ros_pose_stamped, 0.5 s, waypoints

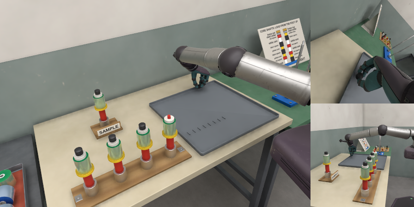R 720 175 36, 0 0 -100, 30 -96 0, 12, tips 14 33 124, 25 62 126, 6 58 125, -10 40 62, -21 39 56. Base. Camera -308 597 628, 83 -14 -53, -21 -97 -7
pose: {position: {x: 0.7195, y: 0.1749, z: 0.0356}, orientation: {x: -0.989, y: -0.150, z: 0.001, w: 0.001}}
gripper: {position: 0.0124}
thumb: {thumb_x: 0.0138, thumb_y: 0.0327, thumb_z: 0.1239}
index: {index_x: 0.0249, index_y: 0.0624, index_z: 0.1264}
middle: {middle_x: 0.0056, middle_y: 0.0577, middle_z: 0.1247}
ring: {ring_x: -0.0096, ring_y: 0.0401, ring_z: 0.0619}
little: {little_x: -0.0207, little_y: 0.0393, little_z: 0.0563}
base: {forward: 0.0000, left: 0.0000, turn_left: 0.000}

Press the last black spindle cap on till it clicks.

pose: {position: {x: 0.6458, y: 0.2231, z: 0.0925}, orientation: {x: -0.944, y: -0.331, z: 0.002, w: 0.001}}
gripper: {position: 0.0005}
thumb: {thumb_x: 0.0171, thumb_y: 0.0480, thumb_z: 0.1193}
index: {index_x: 0.0219, index_y: 0.0509, index_z: 0.1224}
middle: {middle_x: 0.0055, middle_y: 0.0525, middle_z: 0.1227}
ring: {ring_x: -0.0095, ring_y: 0.0408, ring_z: 0.0574}
little: {little_x: -0.0206, little_y: 0.0394, little_z: 0.0522}
